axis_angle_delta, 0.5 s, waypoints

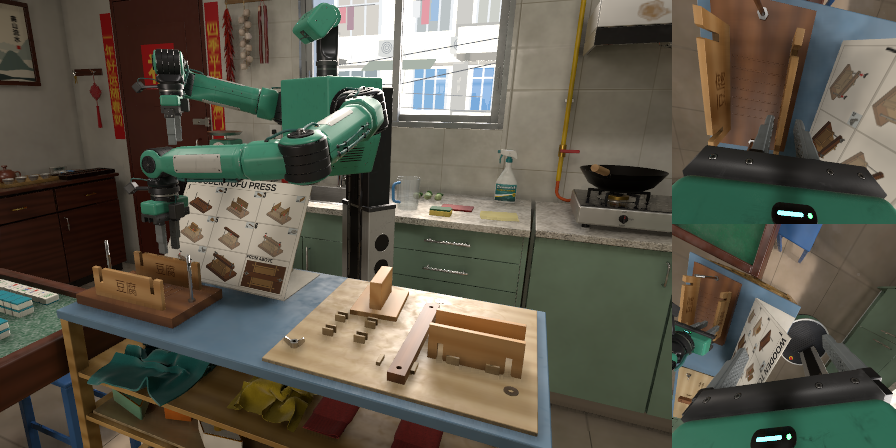R 537 -60 371, 0 -1 -100, -34 -94 0, 110. L 628 186 128, 1 0 -100, -83 -56 -1, 30. Base. Camera 825 1279 476, -51 -82 -27, -85 53 0

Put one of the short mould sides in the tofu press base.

right position: -0.1 0.2 0.0; rotation: -0.94 -0.35 -0.03 0.1
left position: -12.4 15.6 -0.4; rotation: -0.05 1.00 0.03 0.3
base: 0.0 0.0 0.0
